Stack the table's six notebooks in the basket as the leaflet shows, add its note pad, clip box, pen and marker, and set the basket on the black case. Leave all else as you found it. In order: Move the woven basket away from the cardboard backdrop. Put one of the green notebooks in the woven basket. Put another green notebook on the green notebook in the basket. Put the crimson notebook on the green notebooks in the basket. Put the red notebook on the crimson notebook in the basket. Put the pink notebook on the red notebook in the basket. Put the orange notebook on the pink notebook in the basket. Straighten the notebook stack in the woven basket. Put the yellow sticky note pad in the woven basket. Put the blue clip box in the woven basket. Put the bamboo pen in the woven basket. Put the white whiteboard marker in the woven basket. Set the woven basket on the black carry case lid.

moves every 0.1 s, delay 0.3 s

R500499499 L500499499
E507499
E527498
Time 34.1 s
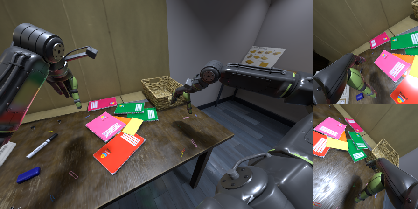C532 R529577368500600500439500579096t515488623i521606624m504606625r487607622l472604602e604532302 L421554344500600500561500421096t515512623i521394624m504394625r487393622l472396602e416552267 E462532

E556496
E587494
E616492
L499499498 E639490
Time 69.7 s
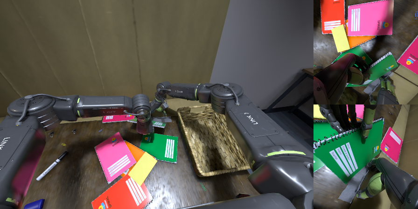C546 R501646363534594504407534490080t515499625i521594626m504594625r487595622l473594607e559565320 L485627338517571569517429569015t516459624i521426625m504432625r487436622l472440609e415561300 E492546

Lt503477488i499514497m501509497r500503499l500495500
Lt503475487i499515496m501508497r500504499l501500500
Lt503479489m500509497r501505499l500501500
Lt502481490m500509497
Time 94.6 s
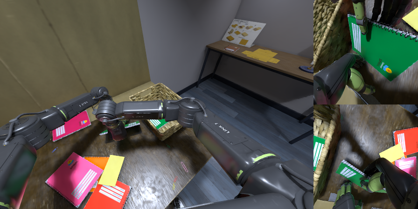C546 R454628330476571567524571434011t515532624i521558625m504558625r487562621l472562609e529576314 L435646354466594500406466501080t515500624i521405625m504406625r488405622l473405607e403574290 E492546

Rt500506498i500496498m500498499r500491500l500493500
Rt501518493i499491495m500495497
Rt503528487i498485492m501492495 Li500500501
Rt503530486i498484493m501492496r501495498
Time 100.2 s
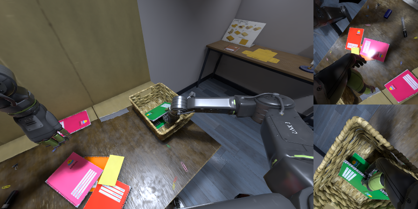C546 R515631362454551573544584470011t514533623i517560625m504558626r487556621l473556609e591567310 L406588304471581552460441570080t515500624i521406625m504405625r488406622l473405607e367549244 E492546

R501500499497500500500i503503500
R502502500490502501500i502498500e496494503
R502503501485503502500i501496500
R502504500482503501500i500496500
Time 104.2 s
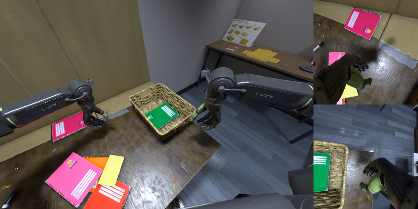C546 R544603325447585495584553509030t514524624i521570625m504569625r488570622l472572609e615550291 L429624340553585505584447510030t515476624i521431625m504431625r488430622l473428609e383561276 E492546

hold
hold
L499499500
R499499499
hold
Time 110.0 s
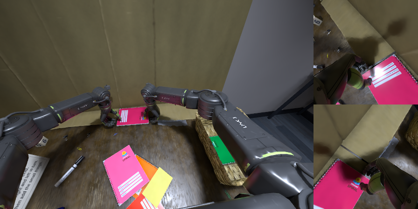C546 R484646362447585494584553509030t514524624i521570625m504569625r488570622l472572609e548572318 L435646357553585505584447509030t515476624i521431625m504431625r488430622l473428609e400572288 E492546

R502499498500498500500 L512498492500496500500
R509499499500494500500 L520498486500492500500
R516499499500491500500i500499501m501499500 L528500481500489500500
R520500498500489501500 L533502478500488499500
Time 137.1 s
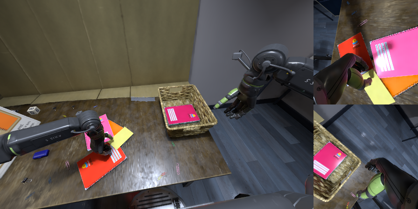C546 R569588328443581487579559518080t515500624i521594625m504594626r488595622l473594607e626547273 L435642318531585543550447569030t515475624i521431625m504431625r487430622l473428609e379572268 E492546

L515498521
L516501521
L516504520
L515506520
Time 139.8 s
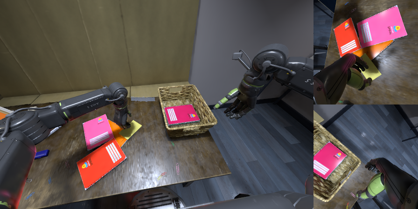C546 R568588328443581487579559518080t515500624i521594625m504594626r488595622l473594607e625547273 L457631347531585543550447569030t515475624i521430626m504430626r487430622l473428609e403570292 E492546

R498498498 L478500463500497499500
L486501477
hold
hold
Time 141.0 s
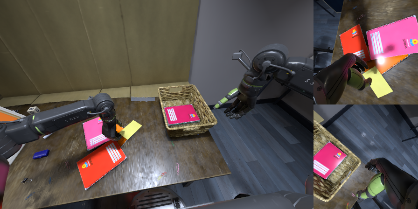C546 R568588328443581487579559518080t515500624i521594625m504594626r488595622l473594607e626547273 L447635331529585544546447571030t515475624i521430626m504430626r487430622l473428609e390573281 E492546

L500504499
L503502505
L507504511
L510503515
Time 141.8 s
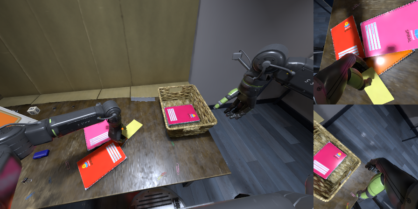C546 R568588328443581487579559518080t515500624i521594625m504594626r488595622l473594607e626547273 L450645336529585544547447571030t515475624i521431626m504430626r487430622l473428609e396576285 E492546

L511502516
L510503516i500499500
L509500513
L504485506500500500500m500499500
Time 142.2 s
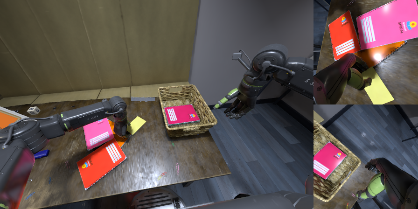C546 R568588328443581487579559518080t515500624i521594625m504594626r488595622l473594607e625547273 L455645343529585544547447571029t515475624i521431626m504431626r487430622l473428609e403577290 E492546

L500469499
L496464495
L495469494
L497481496
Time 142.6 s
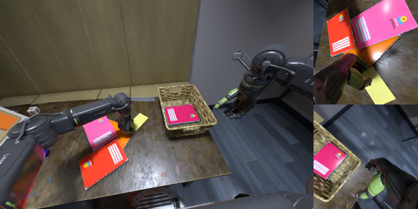C546 R568588328443581486579559518080t515500624i521594625m504594626r488595622l473594607e625547273 L458642348529585544547447571030t515475624i521430626m504431625r487430622l473428609e406574292 E492546

hold
hold
hold
R483504496500498500500t500506500i500492501m500495500r500495500l500494502 L490491492500504500500
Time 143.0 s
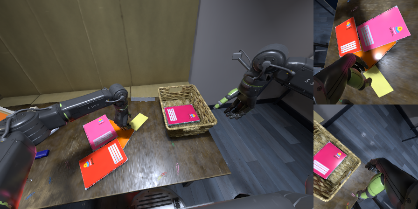C546 R568588328443581487579559519080t515500624i521594625m504594626r488595622l473594607e626547273 L457631346529585544547447571030t515475624i521430626m504431625r487430622l473428609e403570292 E492546

R466509493500497499500t500513500i500486501m500488500r500489500l500488502 L479483484501509500500
R449513491500495499500i500487500m500488500r500489500l500487501 L467476478501514499500
R439516489501494499500t500512500i500489500m500488500r500489500l500491499 L461472473501517499500
R433518488501494499500t500511500i500488500m500488500r500488500l499491499e469494545 L459467470501519499500
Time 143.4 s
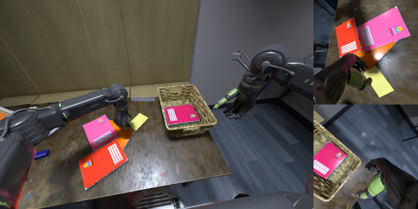C546 R561590327443581485579558520068t515505624i521587626m504589626r488589622l473588610e623547277 L453628343532585543551447568030t515475624i521430626m504431625r487430622l473428609e398569289 E492546

R432519488500494499500t500510500i500490500m500488500r500488500l499495500 L459466467501519499500
R433518490500494499500t500508500i500494500m500494500r500495500l500494500 L458465468501519498500
R433519491500494499500t500502500i500497500m500496500r500496500 L458464469500520498500
R432519490501494500500t500503500i500499500e441503542 L459464469500520499500
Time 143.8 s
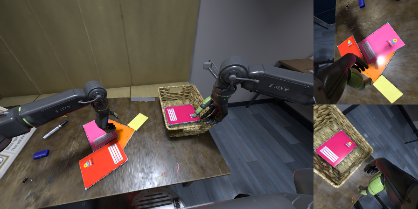C546 R538597323446582482578557527041t515518624i521574626m504575626r488576622l472576609e611544296 L439617332542584535565445553030t515475624i521430626m504431625r487430622l473428609e381561274 E492546

R431519490501493500500t501503499i500497499m500497499e435504537 L461464469500520499500
R433517490501493499500t501500500i500499500m500499500e432506530 L463465470500519499500
R433516491501494500500t500501500i500501500e430508522 L464466472500518499500
R433517491501494500500i500501500 L469473475500515499500e492493465
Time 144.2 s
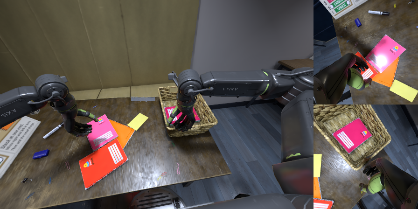C546 R506607318450583476575556535030t515524624i521569625m504569626r488570622l473572609e585546314 L420600317553582520577443529030t515475624i521430626m504431625r487430622l473428609e370554253 E492546

R433517491501494500500 L476479480500512499500e495492472
R435518491501494500500 L488488489500507499500
R438522489500494499500 L497497496
R439523491501493500500e437529488
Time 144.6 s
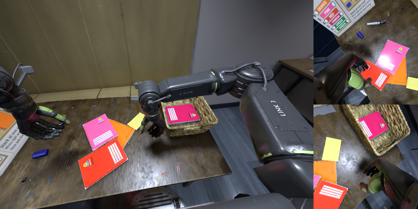C546 R480613315453584473573554542029t515525624i521569625m504569626r488570622l473572609e555549322 L408588307558581510580441513030t515475624i521430626m504431625r487430622l473428609e367551238 E492546

R447526493502494500500t500499500e448544483 Le500500501
R478527498501496500500e478546488
R509526503e508535497
R517514505
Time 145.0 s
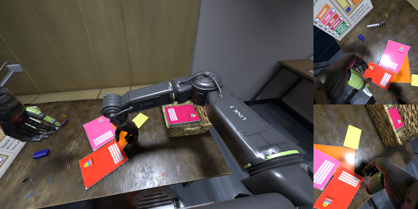C546 R453624310457585468569553549029t515525624i521569625m504569626r488570622l473572609e529562317 L406588305559581507580441509030t515475624i521430626m504431625r487430622l473428609e367551237 E492546

R509504502 L503497500
hold
hold
R502513503e501511497
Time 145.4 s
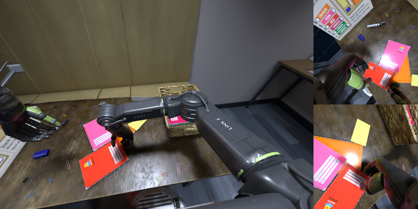C546 R453632311458585468568553551030t515524624i521569625m504569626r488570622l473572609e531570316 L406587305559581507580441510030t515475624i521430626m504431625r487430622l473428609e366551237 E492546

R504527506e502525493
R504531505e501526492
R503525502e500522493
R501514500e499513495
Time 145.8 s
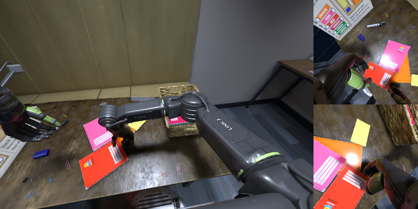C546 R454636312458585468568553551030t515524624i521569625m504569626r488570622l473572609e532576315 L406587305559581507580441510030t515475624i521430626m504431625r487430622l473428609e367552237 E492546

R499504498e498506497
R493499494e492506495
R486500488e485507492
R482500485
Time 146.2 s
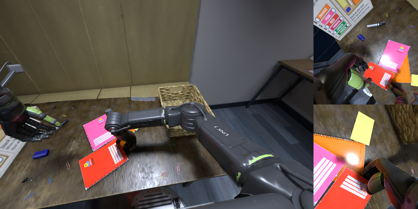C546 R454645313458585468568553551030t515524624i521569625m504569626r488570622l473572609e532581313 L406587305559581507580441510030t515475624i521430626m504431625r487430622l473428609e367552237 E492546

R482497486
R490484492i500501501m499501500
R499469499
R505463503e503478509
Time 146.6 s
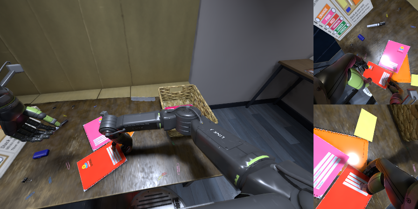C546 R448645309458585468568553551029t515524624i521568625m504568625r488570622l473572609e525583310 L406587305559581507580441510030t515475624i521430626m504431625r487430622l473428609e367552237 E492546

R505468502
R503481501
hold
R501498499
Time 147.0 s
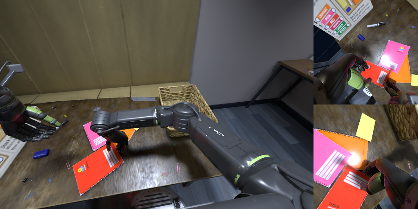C546 R447634308458585468568553551030t515524624i521569626m504569625r488570622l473572609e526576313 L406587305559581507580441510030t515475624i521430626m504431625r487430622l473428609e367551237 E492546

hold
R502499500501502501500 L501499500500499501500t500507501i500494500m500493500r500493500l500494500
R504500502501510500500 L503503503500491501500t500519501i500482500m500482500r501484500l500482500
R507500505500519500500 L505507507500482502500t500524500i500477500m500482501r501476500l500480499
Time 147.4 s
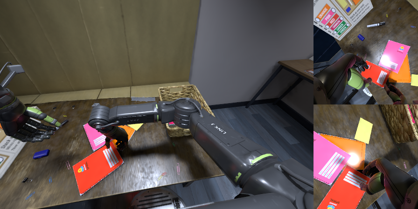C546 R447631308458585468568553551030t515524624i521569626m504569625r488570622l473572609e526575313 L406587305559581507580441510030t515475624i521430626m504431625r487430622l473428609e367552237 E492546

R509501508500528500500e504497502 L507511511499472502500m500483500
R512502510500534500500e504496503 L509514515499465502500r500490499l500493498
R512502512500538499500e504498502 L511515517499462503500e505501523
R511502511500540499500e502506499 L512516516498461503500e507501526
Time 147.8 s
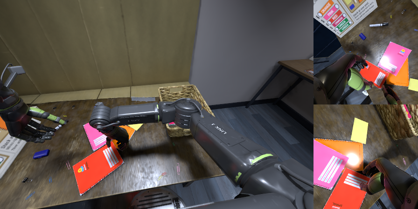C546 R448631311452585477577553537030t515524624i521569626m504569625r488570622l473572609e527575314 L406590308555582517578442524068t515495625i521410626m504413626r488411622l472409609e367552241 E492546

R511502511500540499500e501501500 L512515516498460502500m500499500
R511502511500540499500e502498501 L512516517498460502500
R511502512500540499500 L512516518497460502500
R511502512500540499500 L513517519497460501500
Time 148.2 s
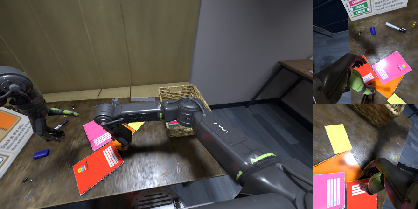C546 R453632316449586506585552489030t515524624i521569626m504569625r488570622l473572609e529576314 L410597316535584541554446564079t515501624i521406626m504406626r488405621l472405607e370553252 E492546

R511502513500540499500e502502500 L512517519497460500500
R509502513500539500500e501495502 L512516519497460500500
R508501512500535500500 L512515519497460500500
R506501510500529500500 L512515520498461500500
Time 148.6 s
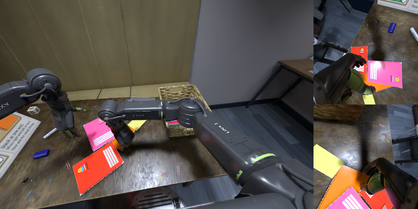C546 R458634324465587536561550438030t515524624i521569626m504569625r488570622l473572609e530576314 L414606326502587549503451587080t515501624i521406626m504406626r488405621l472404607e376556265 E492546

R504501505500517500500 L512515520498461499500
R502499501500506500500 L512515521498460498500
L511515522499460498500
L511515522499460498500
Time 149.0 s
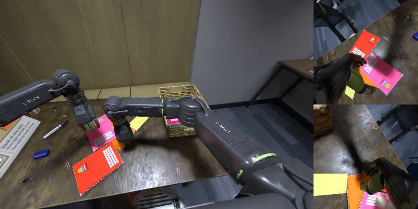C546 R461635329483587547532550419030t515524624i521569626m504569625r488570622l473572609e530576314 L417613333478589540459454579080t515501624i521406626m504406626r488405621l472404607e383560275 E492546

L510514521499461497500
L510515521499461497500
L509515522500461497500
L509515522501461497500
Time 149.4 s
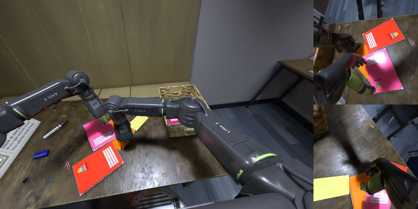C546 R461635329484587547530550419030t515524624i521569626m504569625r488570622l473572609e531576314 L421620342463591519420458543080t515501624i521406626m504406626r488405621l472404607e389564281 E492546

L509515522501461498500
L508514522501461498500
L507513520502465498500
L506511516502471498500
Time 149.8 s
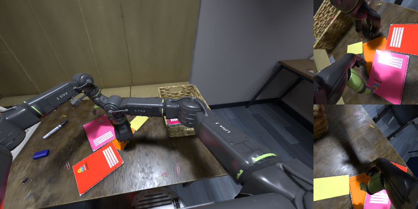C546 R461635329484587547530550419030t515524624i521569626m504569625r488570622l473572609e530576314 L424627351463593495408463491080t515501624i521406626m504406626r488405621l472404607e395568285 E492546

L503505509502483499500
hold
hold
hold
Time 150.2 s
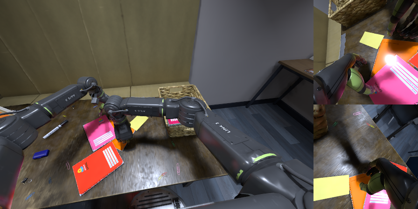C546 R461635329484587547530550419030t515524624i521569626m504569625r488570622l473572609e530576314 L427633358472594480421466449080t515501624i521406626m504406626r488405621l472404607e398571287 E492546

R501499499 L501499499
hold
L502499499
R502499499 L503499499
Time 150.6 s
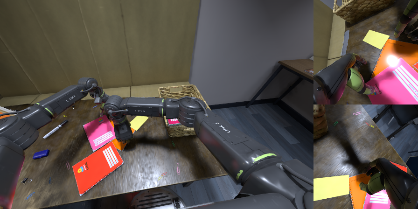C546 R461635329484587547530550419030t515524624i521569626m504569625r488570622l473572609e530576314 L427633359472594481422466447080t515501624i521406626m504406626r488405621l472404607e397571287 E492546

hold
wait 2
B496500504
B485502515
L501497498 B470503529
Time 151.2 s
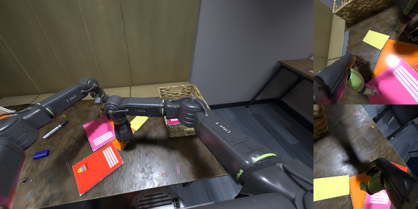C546 R461635329484587547530550419030t515524624i521569626m504569625r488570622l473572609e531576314 L428633359472594481422466447080t515501624i521406626m504406626r488405621l472404607e398571287 E492546

R500496494 B456503542
B447503551
B444504553
B446504551
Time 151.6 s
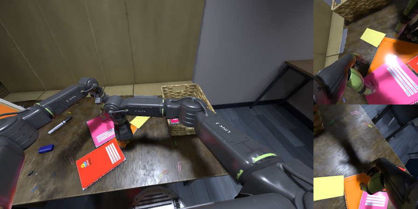C546 R461635327484587547531549419030t515524624i521569626m504569625r488570622l473572609e531576312 L428633357472594480422466447080t515501624i521406626m504406626r488405621l472404607e397570284 E492546

B455503543
B468502531
B484501516
hold
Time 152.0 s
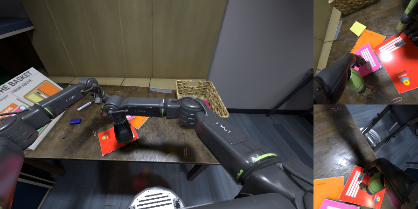C546 R461635329484587547530550419030t515524624i521569626m504569625r488570622l473572609e530576314 L428632360472594481422466447080t515501624i521406626m504406626r488405621l472404607e398571285 E492546

hold
hold
hold
hold
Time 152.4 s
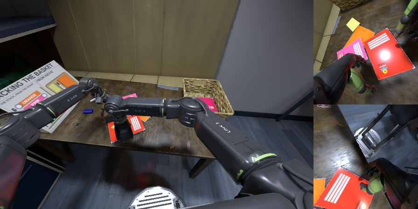C546 R461635329484587547530550419030t515524624i521569626m504569625r488570622l473572609e531576314 L428633359472594481422466447080t515501624i521406626m504406626r488405621l472404607e398571288 E492546

hold
hold
hold
R500513500500499501500 L500513498500499500500
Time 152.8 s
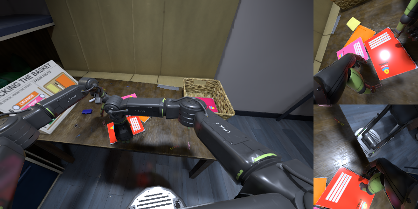C546 R461635328484587547530550419030t515524624i521569626m504569625r488570622l473572609e531576315 L428633359472594481422466447080t515501624i521406626m504406626r488405621l472404607e398571287 E492546

R499527500 L500525495
R499530499 L500528495500499501500
R500523500 L501522498
R500513504 L502513498
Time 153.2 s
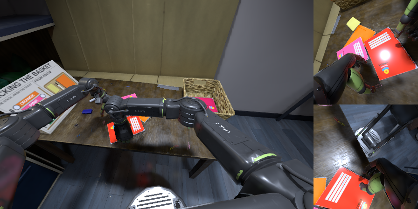C546 R461639329483587547531550419030t515524624i521569626m504569625r488570622l473572609e530579313 L427637358472594481423466447080t515501624i521406626m504406626r488405621l472404607e398573287 E492546

R499504508 L502504496
R497500509i500501500 L502498495
R496500508 L501498495
Ri500502500m501500500
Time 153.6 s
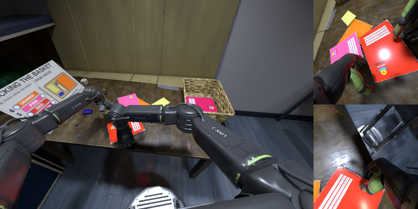C546 R460647331483587547531550419030t515524624i521568626m504569625r488570622l473572609e528581312 L428645357472594480423466446080t515501624i521406626m504406626r488405621l472404607e399576286 E492546

R500499503502500501500
R500491501509500504500 Li502499500
R501482499517500507500r500499499
R501473498522502508500 Li503500500
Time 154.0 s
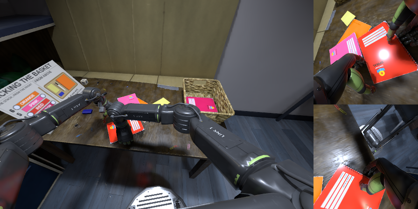C546 R459647333482587547531550419031t515524624i521569625m504570625r488571622l473572609e527581311 L427645357471594481423466446080t515501624i519406625m504406626r488405621l472404607e398576286 E492546

R501468499524503509500m500496499r500498499
R499466503523501509500i500498499r500497500 Li504501500
R497467508522497509500m499496499
R496470511521494509500i500499500m499497500 L503499498i504501500
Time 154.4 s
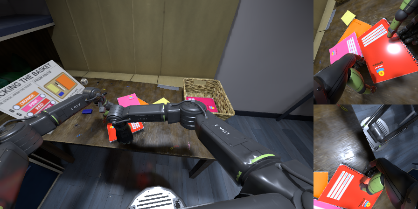C546 R459639332476571566525570433032t515524624i521571626m505572626r488572621l473572609e534577315 L427645357471594481424466445080t515501624i519405625m504406626r488405621l472404607e398576285 E492546

R496476511518493508500m499500500
R494489510512494505500m500501500 Li501500500
R492501508504496501500r500501500
R493505506491499495500 Li499500500
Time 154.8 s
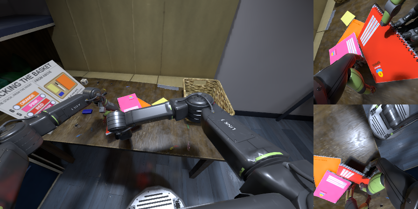C546 R457625336464544582517590460030t515524624i521569625m504568625r488569622l473572609e539571318 L428645356472594481423466446080t515501624i523406625m504406626r488405621l472404607e398576286 E492546

R496502506480501491500
R497499507476501489500
R497499506477501489500m501500500 Li499500500
R498499503485501494500
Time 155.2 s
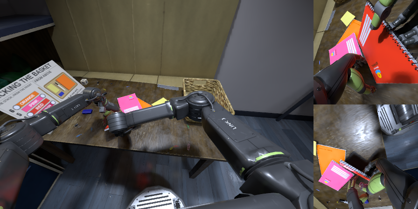C546 R453626340462547580521588458030t515524624i521569625m504570625r488570622l473572609e535570317 L428645356472594481423466446080t515501624i523406625m504406626r488405621l472404607e398576286 E492546

R500499500
R502499499499500500500
Rm499500500
hold
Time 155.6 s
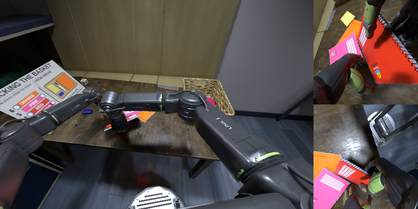C546 R452627342470571564530571436030t515524624i521569625m505570625r488570622l473572609e529569315 L428645356472594480423466446080t515501624i521406625m504406626r488405621l472404607e398576286 E492546

Rt500505500i500495500m500496500r500495500l500495500
hold
Ri500495500m500495500r500495500l500495500
Rt500504500i500495500m500495500r500495500l500496500
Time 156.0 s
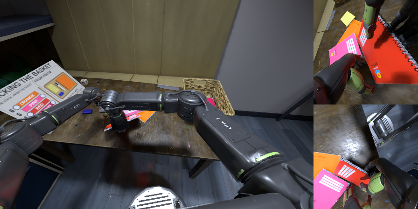C546 R452627342470571564530570436029t515525624i521568625m504569625r488569622l473571609e529569316 L428645356472594481423466446080t515501624i521406625m504406626r488405621l472404607e398576286 E492546

Rt500504500i500495500m500495500r500495500l500496500
Ri500494500m500495500r500494500l500496500
Rt500504500i500494500m500495500r500494500l500496500
Rt500504500i500494500m500495500r500494500l500496500
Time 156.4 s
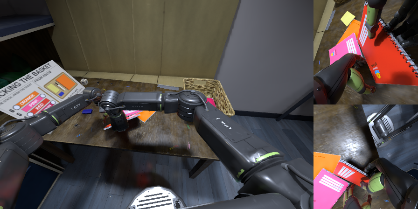C546 R452627342470571564530570436016t515531624i521562626m504563625r487563622l473564609e529569316 L428645356472594481423466446080t515501624i521406625m504406626r488405621l472404607e398576286 E492546

Rt500504500i500494500m500495500r500494500l500496500
Rt500504500i500494499m500495500r500494499l500496500
Rt500499500i500499499m500495500r500499499l500496500
Rt500503499i500497499m500500499r500498499l500493500
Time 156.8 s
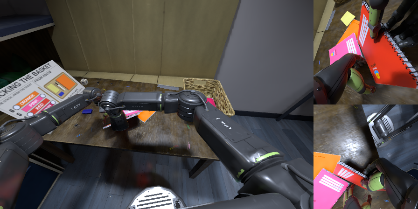C546 R452627342470571564530570436006t515534624i521555626m504557625r487557622l473559609e529569316 L428645356472594481423466446080t515501624i521406625m504406626r488405621l472404607e398576286 E492546

Rt501515495i499493497m500498498l500493500
Rt503526490i499487495m500496497r501497499 Li500499500
Rt504533485i498484493m500493497r501496498l501498499
R502497499r501496498l502497499 L500496500
